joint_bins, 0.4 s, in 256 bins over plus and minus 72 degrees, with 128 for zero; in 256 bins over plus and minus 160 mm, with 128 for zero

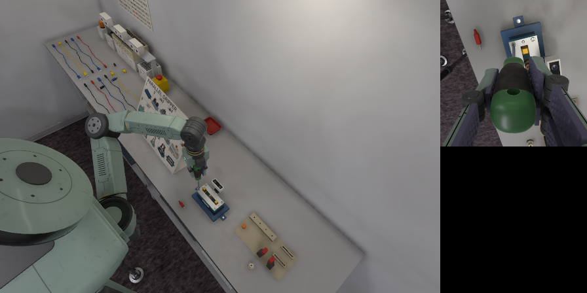R joints -64 113 59 120 54 102 -137, 560 -30 237, 0 0 -100, 94 -34 0, 30. Torso joints 612. Base. Camera 232 -424 1094, 45 39 -81, 68 -73 3

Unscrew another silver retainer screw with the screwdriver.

132 122 125 128 131 134 205 1 128 128 128 128
